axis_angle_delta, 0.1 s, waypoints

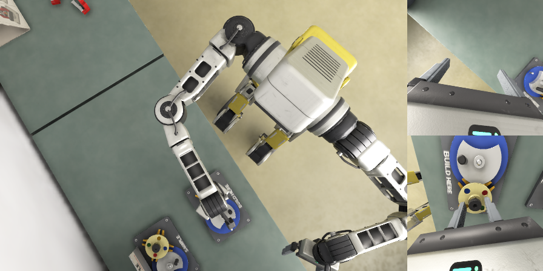R 452 61 74, 0 -1 -100, 100 10 0, 42. L 391 406 124, 42 13 -90, 29 -96 0, 110. Base. Camera 416 -24 1115, -10 -8 -99, -69 72 1

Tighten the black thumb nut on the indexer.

right position: 0.0 0.0 0.0; rotation: 0.00 0.00 1.00 38.4
left position: 0.0 0.0 0.0
base: 0.0 0.0 0.0
